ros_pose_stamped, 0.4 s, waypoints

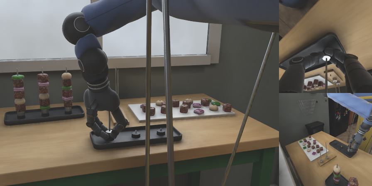R 621 78 38, 27 -25 -93, 68 73 0, 9, tips 0 -16 175, 15 7 174, -15 24 178. Camera -246 346 414, 89 -38 -26, -39 -92 2
pose: {position: {x: 0.6207, y: 0.0782, z: 0.0383}, orientation: {x: 0.361, y: 0.913, z: -0.067, w: 0.175}}
gripper: {position: 0.0091}
thumb: {thumb_x: 0.0000, thumb_y: -0.0163, thumb_z: 0.1750}
index: {index_x: 0.0152, index_y: 0.0069, index_z: 0.1745}
middle: {middle_x: -0.0152, middle_y: 0.0238, middle_z: 0.1783}

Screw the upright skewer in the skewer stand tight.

pose: {position: {x: 0.6233, y: 0.0754, z: 0.0388}, orientation: {x: 0.364, y: 0.912, z: -0.070, w: 0.177}}
gripper: {position: 0.0111}
thumb: {thumb_x: 0.0000, thumb_y: -0.0181, thumb_z: 0.1751}
index: {index_x: 0.0152, index_y: 0.0087, index_z: 0.1754}
middle: {middle_x: -0.0152, middle_y: 0.0258, middle_z: 0.1784}
